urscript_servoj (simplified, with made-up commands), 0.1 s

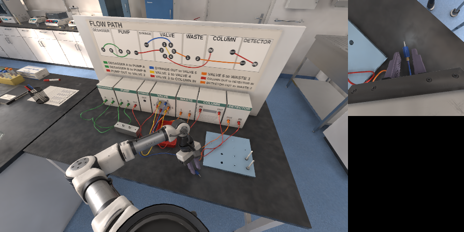R joints -47 70 99 120 -97 -85 76, 528 -170 25, -43 -25 -86, -50 86 0, 26. Torso joints 684. Base. Head -11 44. Camera 251 -15 659, 71 -13 -69, -19 -98 0
servoj([-0.8248, 1.2175, 1.7276, 2.0962, -1.6991, -1.4895, 1.3326])
rq_move(195)
set_torso([0.684])
set_base([0.000, 0.000, 0.0000])
set_head([-0.1877, 0.7673])

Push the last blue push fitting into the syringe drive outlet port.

servoj([-0.8253, 1.2049, 1.7454, 2.0982, -1.6777, -1.4787, 1.3292])
set_base([0.000, 0.000, 0.0001])
set_head([-0.1855, 0.7673])
